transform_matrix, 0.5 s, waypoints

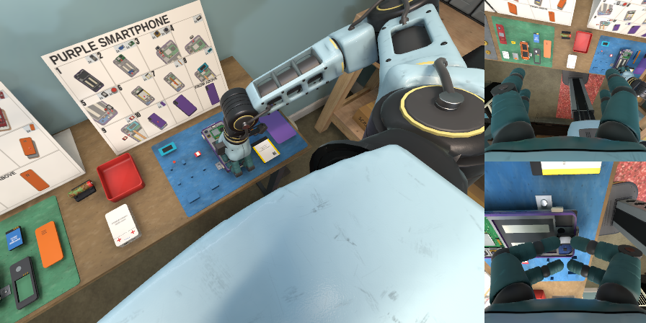R 336 -208 868, 2 11 -99, -99 15 0, 11, tips 19 -13 109, 19 14 110, -19 10 108, -19 -10 108. L 508 172 1317, 0 0 -100, 0 -100 0, 112, tips 19 66 131, 19 -66 131, -19 -66 131, -19 66 131. Base. Head -40 64. Camera 102 -44 1461, 33 -28 -90, -65 -76 0
right matrix: -0.147 -0.989 0.018 0.336 -0.983 0.148 0.108 -0.208 -0.109 -0.002 -0.994 0.868; gripper: 0.011; thumb: 0.019 -0.013 0.109; index: 0.019 0.014 0.110; middle: -0.019 0.010 0.108; ring: -0.019 -0.010 0.108
left matrix: 1.000 0.000 -0.002 0.508 0.000 -1.000 0.001 0.172 -0.002 -0.001 -1.000 1.317; gripper: 0.112; thumb: 0.019 0.066 0.131; index: 0.019 -0.066 0.131; middle: -0.019 -0.066 0.131; ring: -0.019 0.066 0.131
base: 0.000 0.000 0.000
head: -0.705 1.116

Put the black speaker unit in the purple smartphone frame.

right matrix: -0.141 -0.990 0.014 0.335 -0.984 0.142 0.108 -0.227 -0.108 0.001 -0.994 0.863; gripper: 0.000; thumb: 0.019 -0.011 0.108; index: 0.019 0.011 0.108
left matrix: 1.000 0.000 -0.003 0.508 0.000 -1.000 0.001 0.172 -0.003 -0.001 -1.000 1.317
head: -0.704 1.115
